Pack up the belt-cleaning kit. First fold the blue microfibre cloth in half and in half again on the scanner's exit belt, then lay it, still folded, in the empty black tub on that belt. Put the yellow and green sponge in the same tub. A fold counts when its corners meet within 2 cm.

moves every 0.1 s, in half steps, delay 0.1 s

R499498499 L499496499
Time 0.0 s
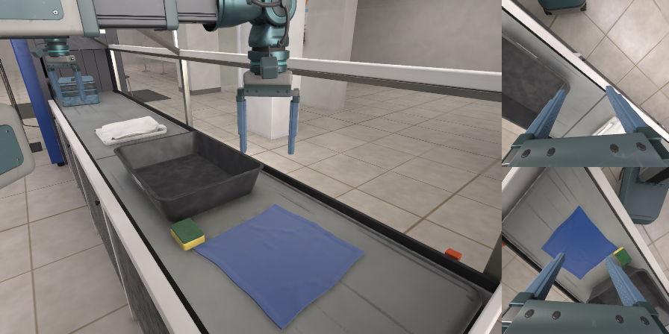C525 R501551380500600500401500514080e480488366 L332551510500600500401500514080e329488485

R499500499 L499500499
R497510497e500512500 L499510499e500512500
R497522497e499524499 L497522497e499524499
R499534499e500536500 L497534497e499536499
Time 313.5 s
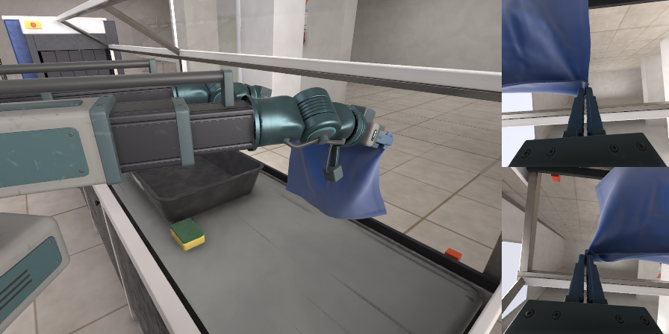C525 R564550391575536556440500580004e493527347 L522550445575536556440500580004e453527399

R497540500e500544500 L497540500e501544499
R497534500e500542500 L497536500e501542499
R496520498e500526500 L499520499e501526499
R497504497e500510500 Le501510499
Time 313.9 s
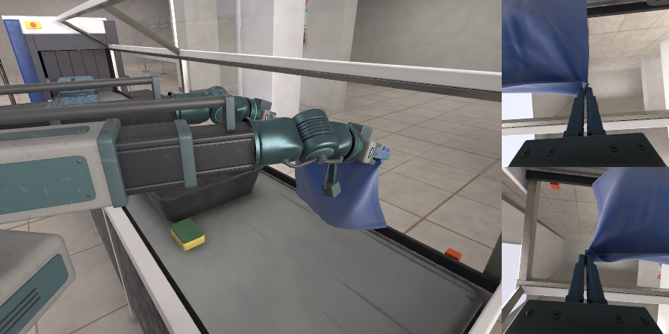C525 R564559391575536556440500580004e493537347 L522559446575536556440500580004e453537399

hold
L496494498
hold
hold
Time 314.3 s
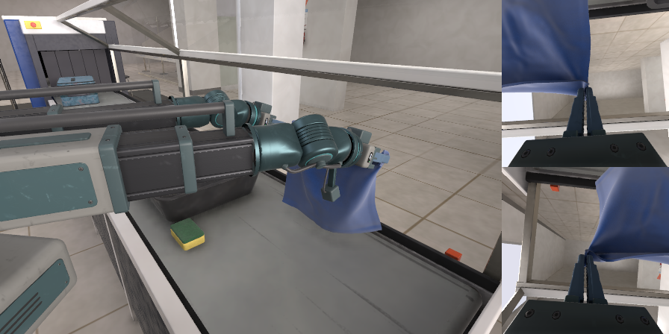C525 R564559391575536556440500580004e493536347 L522559445575536556440500580004e453536399

hold
hold
hold
hold
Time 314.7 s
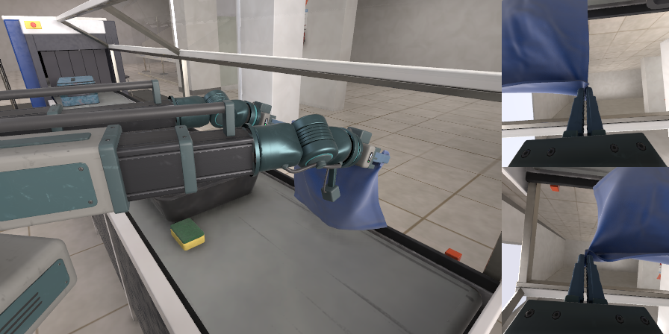C525 R564559391575536556440500580004e493536347 L522559445575536556440500580004e453536399

hold
hold
hold
hold
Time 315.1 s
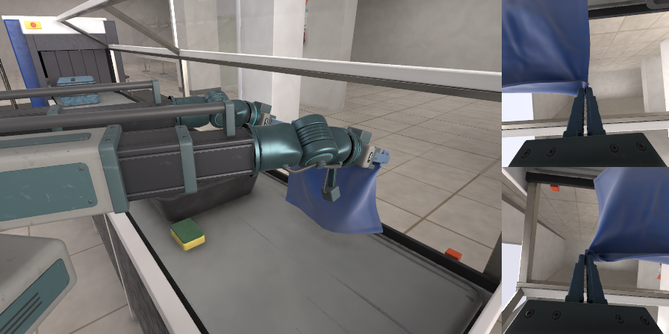C525 R564559391574536556440500580004e493536347 L522559445575536556440500580004e453536399

hold
hold
hold
hold
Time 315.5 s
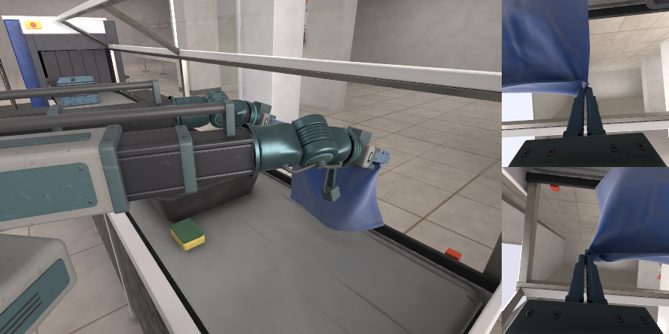C525 R564559391574536556440500580004e493536347 L522559445575536556440500580004e453536399

hold
hold
hold
hold
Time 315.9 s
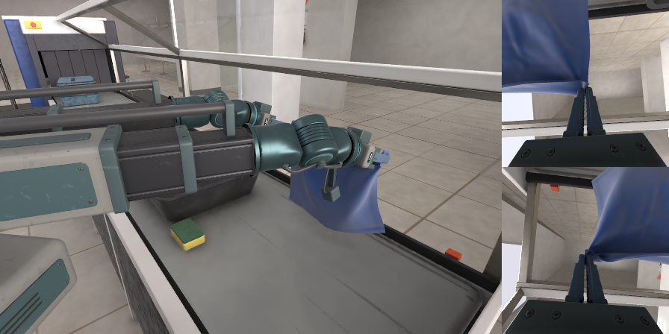C525 R564559391574536556440500580004e493536347 L522559445575536556440500580004e453536399

hold
hold
hold
hold
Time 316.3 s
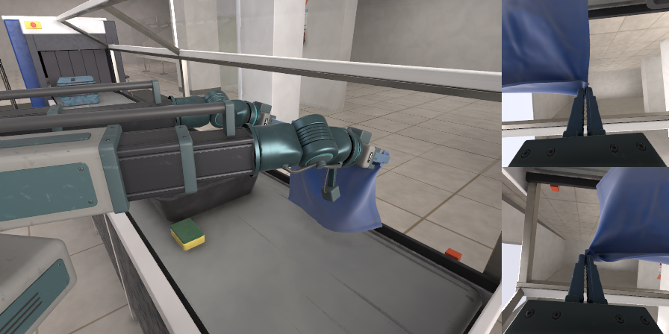C525 R564559391574536556440500580004e493536347 L522559445575536556440500580004e453536399

hold
hold
hold
hold
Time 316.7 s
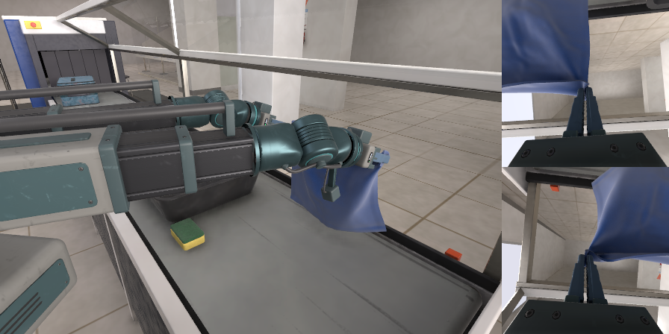C525 R564559391574536556440500580004e493536347 L522559445575536556440500580004e453536399

hold
hold
hold
R496498498 L496498498
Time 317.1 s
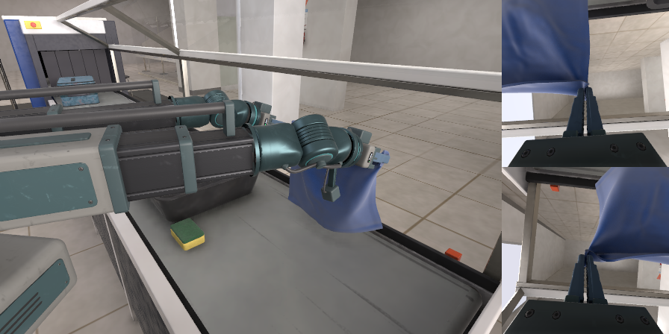C525 R564559391574536556440500580004e493536347 L522559445575536556440500580004e453536399

R485510489496500504500 L485510489497500505500
R474522480492500509500 L474522480492500509500
R468528475491500514500 L468528475489500512500
R469528477491500514500 L469530477491500514500
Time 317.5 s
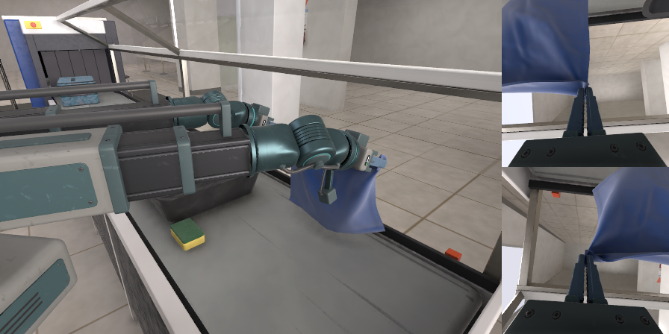C525 R560563388573542555440500580004e490536345 L519563443573541554440500580004e450536397

R476522481492500509500 L474524483494500511500
R482514486494500508500 L481516487495500507500
R489508494 L489508494497500503500
L496500498499500501500
